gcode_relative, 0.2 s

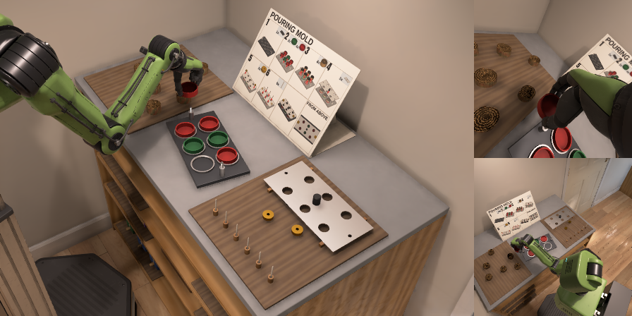R 581 -145 114, 1 0 -100, 100 3 1, 53, tips 15 12 124, 24 80 125, 6 80 125, -10 43 56. Base. Camera -413 -1092 1120, 58 43 -69, 61 -79 1

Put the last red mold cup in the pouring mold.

G91 G1 X-30.2 Y-35.6 Z-0.1 A-0.1 B0.0 C-7.6 S38.7
